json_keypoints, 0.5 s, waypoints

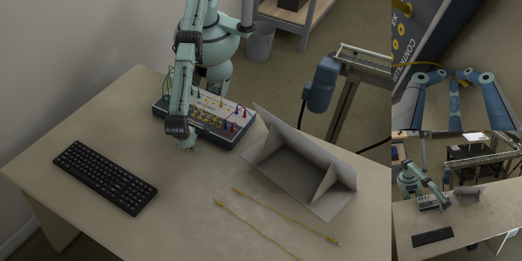R 496 282 12, -47 -11 -88, 85 21 -48, 11, tips 0 -20 146, 10 0 141, -11 0 141. Base. Camera 1338 881 1147, -58 -39 -71, -56 83 0
{"arm": {"points": [551.6, 295.5, 117.5, 482.3, 279.1, 19.6, 508.9, 285.8, 4.6], "thumb": [0.0, -20.5, 146.2], "index": [9.8, 0.4, 141.1], "middle": [-10.8, -0.3, 141.3]}, "base": [0.0, 0.0, 0.000]}

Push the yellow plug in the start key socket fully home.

{"arm": {"points": [571.6, 257.9, 162.4, 505.8, 267.7, 62.0, 523.1, 265.1, 52.4], "thumb": [0.0, -20.5, 146.1], "index": [-6.4, -3.8, 131.4], "middle": [5.2, -3.7, 131.5]}, "base": [-0.3, -0.2, 0.000]}
